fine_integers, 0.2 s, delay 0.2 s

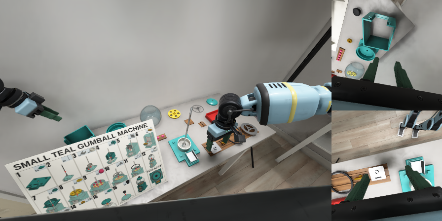R 366 -262 123, -13 -5 -99, -34 94 0, 86. L 503 454 226, 27 -27 -92, 70 71 0, 38. Base. Camera 115 -7 576, 74 -6 -67, -8 -100 0
36646,-26213,12317,5118,-29625,378,8587,50341,45435,22587,10553,25603,-2119,3751,0,0,0

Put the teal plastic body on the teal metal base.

36644,-26215,12322,5118,-29626,383,8587,51543,45107,15658,10206,24681,-2548,3983,2,-27,1
